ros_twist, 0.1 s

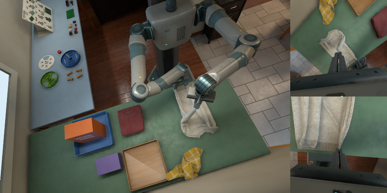R 378 -87 51, 0 -16 -99, 2 -99 16, 4. L 642 -54 331, 0 0 -100, -53 -85 0, 4. Base. Camera 898 -292 1244, -40 -4 -91, 27 95 -16

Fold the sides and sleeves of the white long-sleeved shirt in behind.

right_twist: {linear: {x: -0.005, y: 0.031, z: -0.007}, angular: {x: -0.19, y: 0.01, z: 0.00}}
right_gripper: {position: 0.006}
left_twist: {linear: {x: 0.000, y: 0.074, z: -0.020}, angular: {x: 0.01, y: 0.03, z: 0.10}}
left_gripper: {position: 0.006}
cmd_vel: {linear: {x: 0.000, y: 0.000}, angular: {z: 0.00}}
